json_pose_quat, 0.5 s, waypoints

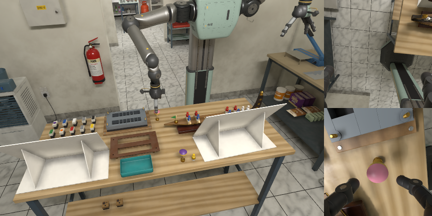R 394 -478 102, 0 0 -100, -98 20 0, 55, tips 0 -37 145, 23 103 129, 0 36 146, -23 100 131. L 418 342 497, 0 0 -100, 0 -100 0, 126, tips 0 76 145, 23 -102 129, 0 -74 147, -23 -102 129. Base. Camera 1442 -633 850, -80 15 -58, 20 98 -3
{"right": {"position": [0.394, -0.478, 0.102], "rotation": [0.001, 0.633, -0.774, 0.000], "gripper": 0.055, "thumb": [0.000, -0.037, 0.145], "index": [0.023, 0.103, 0.129], "middle": [0.000, 0.036, 0.146], "ring": [-0.023, 0.100, 0.131]}, "left": {"position": [0.418, 0.342, 0.497], "rotation": [0.000, 1.000, 0.000, -0.001], "gripper": 0.126, "thumb": [0.000, 0.076, 0.145], "index": [0.023, -0.102, 0.129], "middle": [0.000, -0.074, 0.147], "ring": [-0.023, -0.102, 0.129]}, "base": [0.000, 0.000, 0.000]}

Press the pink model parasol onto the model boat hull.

{"right": {"position": [0.394, -0.478, 0.050], "gripper": 0.056, "thumb": [0.000, -0.036, 0.145], "index": [0.023, 0.103, 0.130], "middle": [0.000, 0.035, 0.146], "ring": [-0.023, 0.103, 0.129]}, "left": {"position": [0.418, 0.341, 0.497], "index": [0.023, -0.103, 0.129], "ring": [-0.023, -0.103, 0.129]}}
